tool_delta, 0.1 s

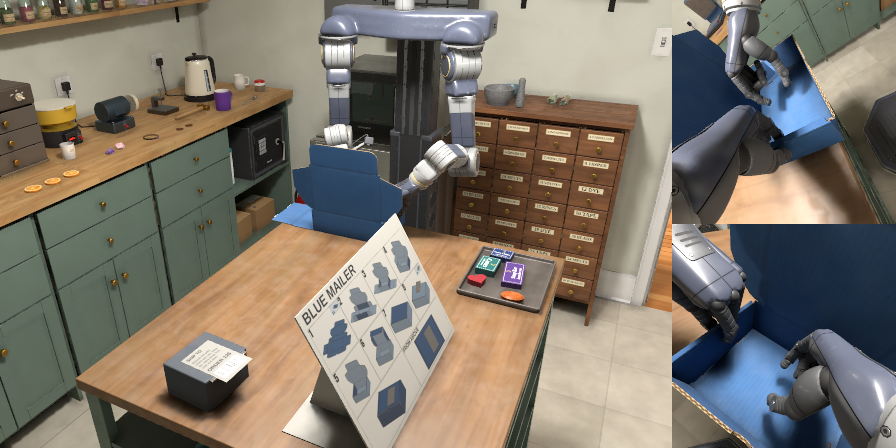R 56 748 1590, 38 92 -6, -24 4 -97, 24, tips 15 19 124, 15 73 126, 6 44 75, -10 40 66, -21 39 60. L 170 749 1530, 0 100 1, 95 0 -31, 0, tips 14 -49 123, 16 -67 124, 7 -45 63, -10 -43 56, -22 -42 51. Base. Camera 1685, -1 45 89, 100 2 0

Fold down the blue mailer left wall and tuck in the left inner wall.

R500501501500499501494t500503499i500497499m500500499r500501500l500500500 L500499500500500499500t514464476i505531485m500500500r500500501l500500500 B500500500
